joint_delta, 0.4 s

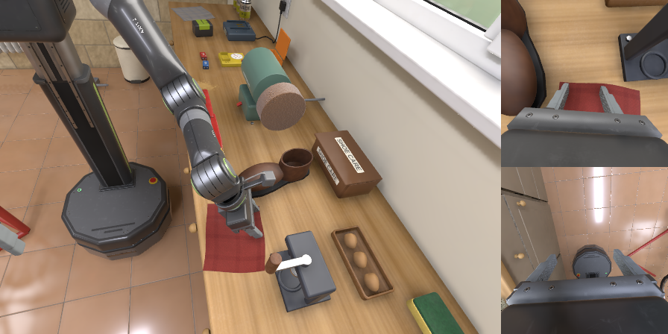R joints 57 -20 59 -6 -113 26, 598 48 1012, 0 0 -100, 0 -100 0, 110. L joints 29 31 68 0 -90 74, 576 537 897, 8 49 -87, 99 -17 0, 59. Torso joints 803. Camera 824 392 1436, -59 25 -77, 25 96 12

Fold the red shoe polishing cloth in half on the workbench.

R501501499501500500500 L492505504506500503501
